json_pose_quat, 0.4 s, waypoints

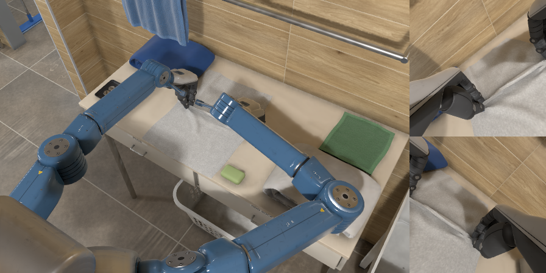R 713 -524 900, 1 0 -100, 71 -71 0, 0, tips 22 62 173, 30 77 176, 6 77 176, -17 77 173, -39 80 155. L 891 -346 902, -1 1 -100, -71 71 1, 0, tips 21 -56 177, 30 -74 179, 5 -71 177, -18 -70 173, -39 -73 155. Camera -199 -312 2051, 62 -5 -79, -16 -98 -7
{"right": {"position": [0.713, -0.524, 0.900], "rotation": [0.000, -0.924, -0.382, -0.004], "gripper": 0.000, "thumb": [0.022, 0.062, 0.173], "index": [0.030, 0.077, 0.176], "middle": [0.006, 0.077, 0.176], "ring": [-0.017, 0.077, 0.173], "little": [-0.039, 0.080, 0.155]}, "left": {"position": [0.891, -0.346, 0.902], "rotation": [0.000, -0.382, 0.924, 0.008], "gripper": 0.000, "thumb": [0.021, -0.056, 0.177], "index": [0.030, -0.074, 0.179], "middle": [0.005, -0.071, 0.177], "ring": [-0.018, -0.070, 0.173], "little": [-0.039, -0.073, 0.155]}}

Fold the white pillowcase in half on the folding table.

{"right": {"position": [0.711, -0.523, 0.912], "rotation": [0.000, -0.924, -0.382, -0.003], "thumb": [0.023, 0.070, 0.171], "index": [0.029, 0.070, 0.175], "middle": [0.006, 0.075, 0.176], "ring": [-0.017, 0.075, 0.173], "little": [-0.039, 0.077, 0.155]}, "left": {"position": [0.890, -0.344, 0.915], "rotation": [0.002, -0.382, 0.924, 0.007], "thumb": [0.023, -0.078, 0.170], "index": [0.028, -0.059, 0.174], "middle": [0.006, -0.068, 0.175]}}
